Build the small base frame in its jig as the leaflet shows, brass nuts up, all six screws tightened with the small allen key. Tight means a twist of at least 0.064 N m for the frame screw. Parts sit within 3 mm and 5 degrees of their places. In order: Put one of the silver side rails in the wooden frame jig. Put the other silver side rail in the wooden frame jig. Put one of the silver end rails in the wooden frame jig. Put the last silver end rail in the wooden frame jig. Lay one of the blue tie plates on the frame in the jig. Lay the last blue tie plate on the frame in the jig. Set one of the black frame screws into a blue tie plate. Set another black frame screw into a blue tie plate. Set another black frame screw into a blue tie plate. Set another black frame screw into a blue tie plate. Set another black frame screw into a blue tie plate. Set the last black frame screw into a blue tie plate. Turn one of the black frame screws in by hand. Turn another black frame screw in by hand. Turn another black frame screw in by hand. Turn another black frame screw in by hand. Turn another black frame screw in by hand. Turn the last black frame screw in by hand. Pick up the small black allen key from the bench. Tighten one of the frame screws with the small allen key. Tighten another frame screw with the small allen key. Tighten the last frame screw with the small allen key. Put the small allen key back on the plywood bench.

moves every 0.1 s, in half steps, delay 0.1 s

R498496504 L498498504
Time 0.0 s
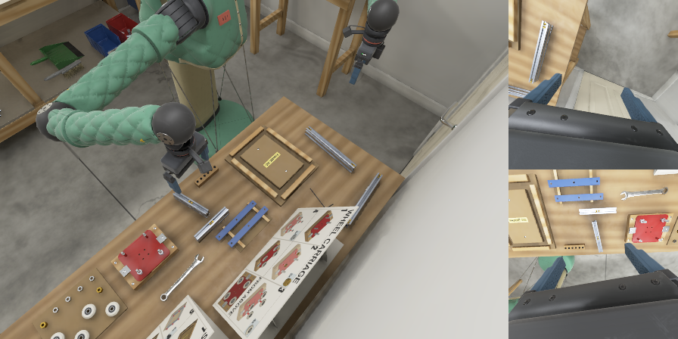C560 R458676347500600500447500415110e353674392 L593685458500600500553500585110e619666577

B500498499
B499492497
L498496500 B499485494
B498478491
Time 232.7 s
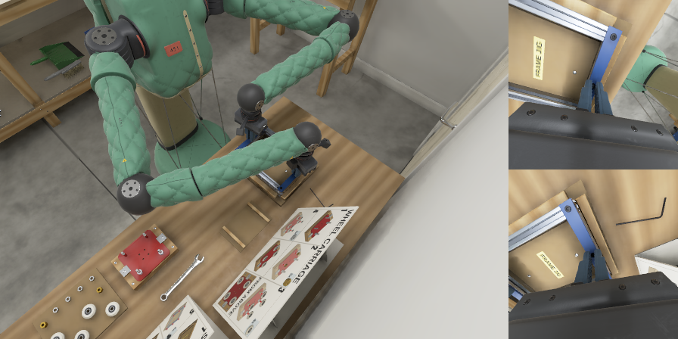C560 R537727377500600500550500413007e418686339 L497727414500600500425500566008e581671507

R500498502500612500500 L498498504500612500500
R500498502500610500500e508516506 L498498502500610500500
R500498502500612500500 L498498502500612500500
R500498502500610500500 L498498504500610500500
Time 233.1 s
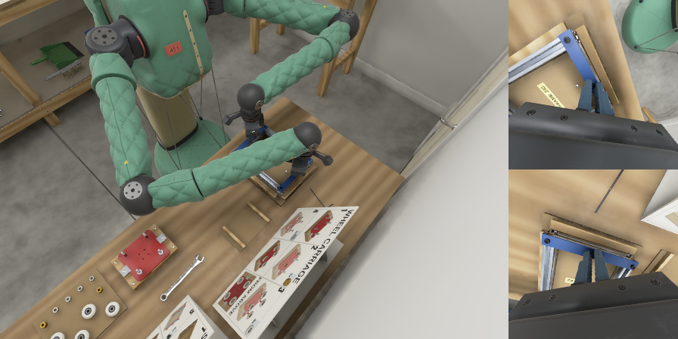C560 R537727377500600500471500404007e418689340 L497727414500600500496500600008e581670507

R500498502500610498500e508516506 L498498504500610500500
R500498500500610498500 L498498504502610500500
R500498500500612500500 L498498504502612500500
R498498500500612500500 L498498504502612500500
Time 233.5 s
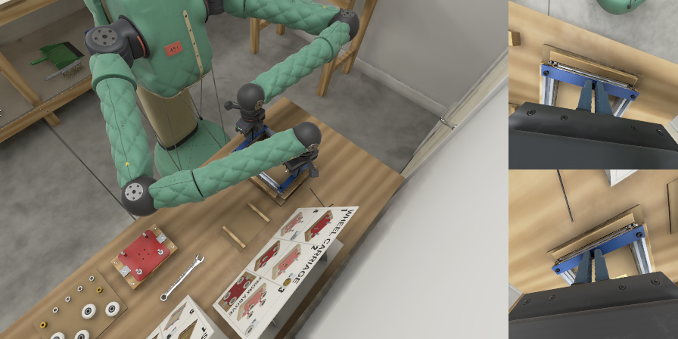C560 R537727377500600500412500453007e418692340 L497727414501600500569500572008e581671507

R500498500498612500500e506518506 L500498504500612500500e500502502
R500498502498610500500 L500498504500610500500
R500498502500610500500 L500498504502608500500
R498498502500604500500e508520508 L498498502502602500500
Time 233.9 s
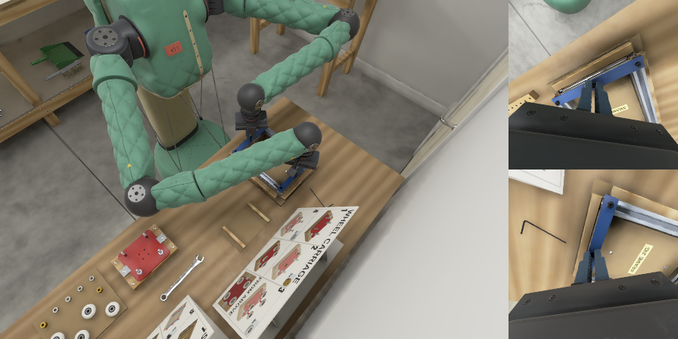C560 R537727377500600500406500533007e419695341 L497727414500600499600500499008e581670508

R498498502500564500500 L498498502500564500500
R498498502500524500509 L498498504500524500509
L498498504500504500500
hold
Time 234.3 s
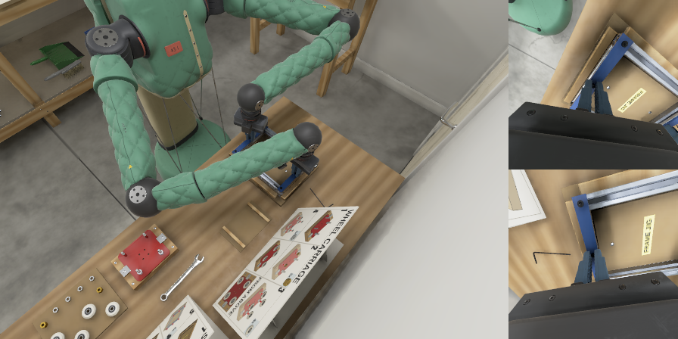C560 R538727377500600500425500566007e419697342 L497727414500600500592500461009e581670507

L500496502
R500496502498492500500 L500496502500492500500
R500496502498454500500 L500496502500454500500
R500496504500414500500 L500498502500414500500
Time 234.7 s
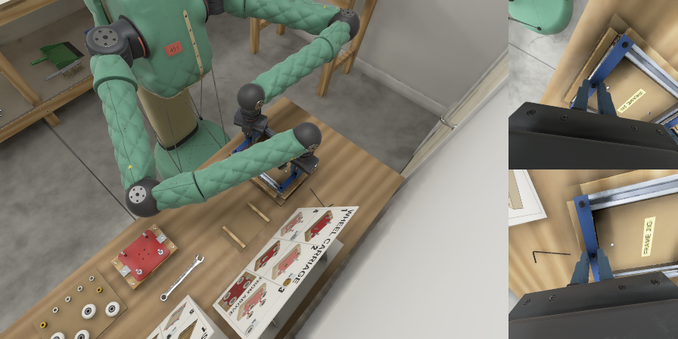C560 R537727377500600500422500562016e419697342 L497727414500600500594500466017e581670507

R500496504500394500500e502486498 L500498502500394500500e502506500
R500496502500390500500 L498498502500390500500
R498496500500392500500 L498496502500390500500
R498498502500388500500 L498498502500388500500
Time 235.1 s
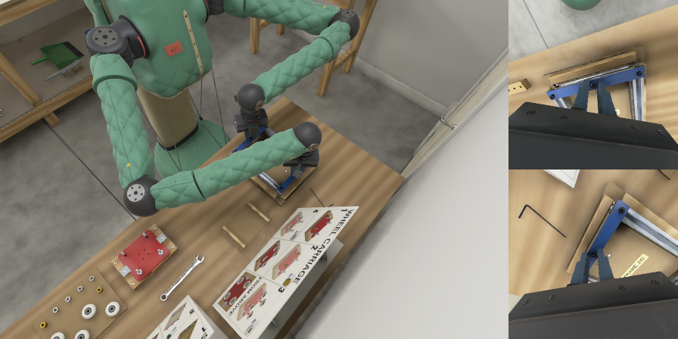C560 R538727377500600500400500491016e419694341 L497727414500600500591500540017e581670507

R500496502500388500500e504490500 L500498502500390500500e500506502
R500496502500390500500 L500496502498390500500
R498496502500392500500 L500496502498390500500
R498496504500390500500e508492502 L498498502500390500500
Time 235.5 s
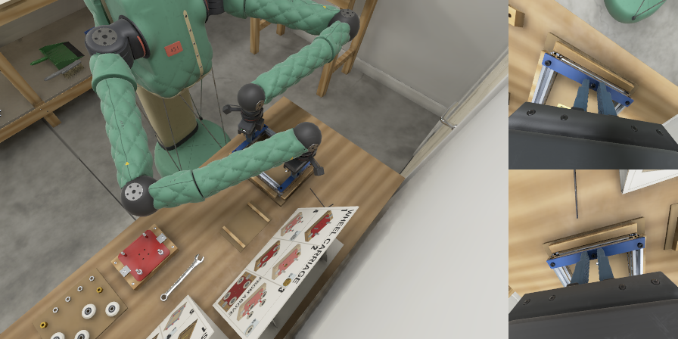C560 R537727377500600500438500421016e418691340 L497727414500600500533500594017e581670507

R500496502500392500500 L498498502500392500500
R500498502500392500500e508488502 L498496502500392500500e502504498
R500498502500390500500 L500496504500390500500
R500494502498390500500 L500496502500390500500
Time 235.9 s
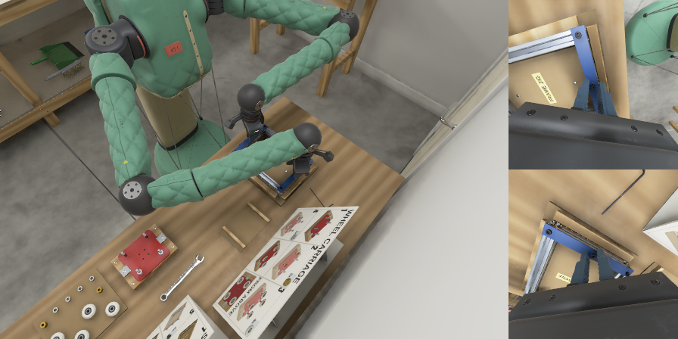C560 R537728377500600500513500401016e418689340 L497727414500600500456500590017e581671507

R498496504498388500500 L500498502500388500500
R498498504500390500500e508492502 L498498502500390500500e498506502
R500498502500392500500 L498498502500392500500
R500496502500390500500 L498496502500390498500
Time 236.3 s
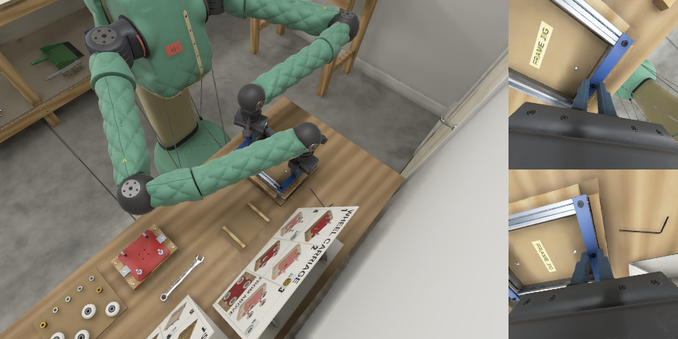C560 R537728377500600500581500441016e418686339 L497727414500600500405500530017e581671507

R500496504500390500500 L500498502500390498500
R500496502500392500500e506494502 L500498502498392500500
R500496502500390500500 L500498502498390500500
R498496502500388500500 L498496504500388500500e500506500
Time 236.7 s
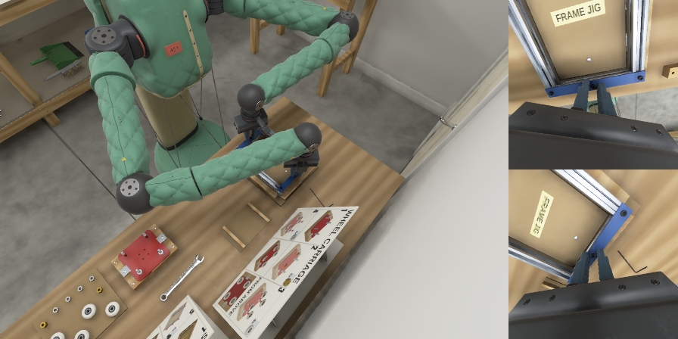C560 R538727377500600500599500517016e418684339 L497728414500600500412500452017e581672507

R498498504500390500500 L498496504500390500500
R498498502500390498500e506496502 L498496502500390500500
R500498504500392498500 L498498502500392500500
R500496502500396500500 L498498502500396500500e502506502
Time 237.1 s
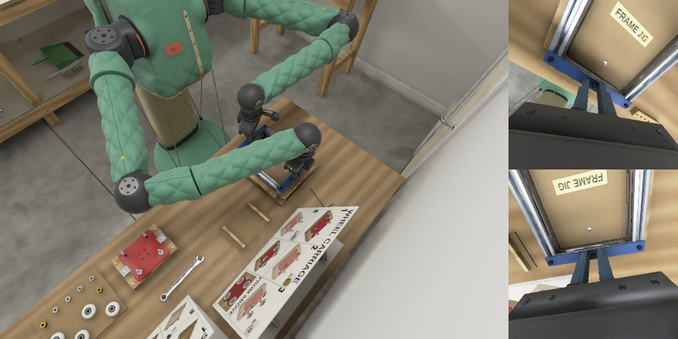C560 R537728377500600500557500582016e417682339 L497727414500600500473500404017e581672507

R500496502498432500500 L500498502500432500500
hold
R500496502500496500500 L500496502500496500500
hold
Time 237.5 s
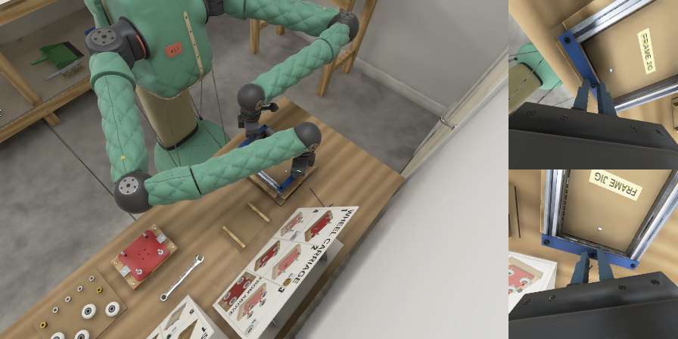C560 R538727377500600500520500598016e418682339 L497727414500600500513500401017e581672507

R498496504500500500490 L498498502500500500490
hold
hold
R500498502 L500496502
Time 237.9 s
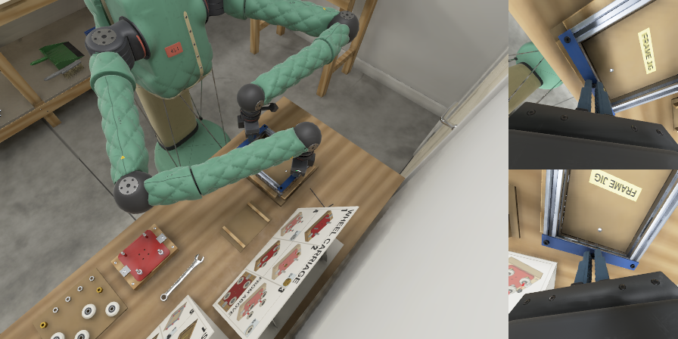C560 R537727377500600500520500598007e417682339 L497728414500600500513500401008e581672507

hold
R500498502500500500497 L500496502500500500497
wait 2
R500498502500544500500 L500496502498546500500
R500498502500590500500 L500496502498590500500
R500498502498610500500e506514504 L500496502500608500500
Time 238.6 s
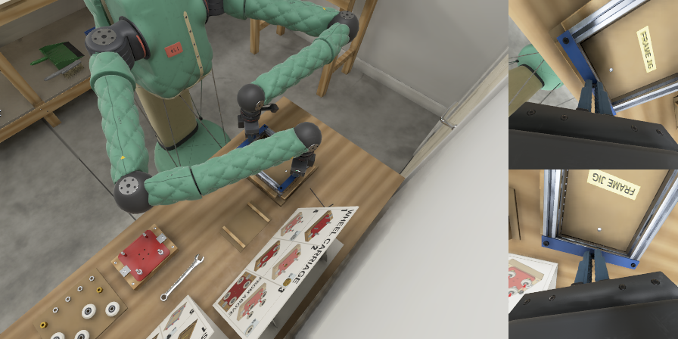C560 R537727377500600500530500595007e418682339 L497728414500600500501500400007e581672507

R500498502498610500500 L500496502500608500500
R500498502500612500500e508508504 L500496502500612500500
R500498502500610500500 L498496502498612500500e498502498
R498498502500610500500 L498496502498610500500
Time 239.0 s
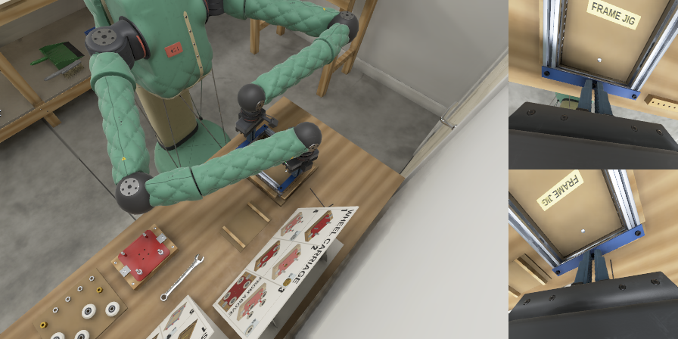C560 R537727377500600500590500544007e418684339 L497728414500600500429500430007e581673507

R498498502500610500500 L500496502500608500500
R500498502500610500500 L500498502500610500500
R500498502498608500500 L498496502498610500500
R500498504498610500500 L498496504498610500500e500500500
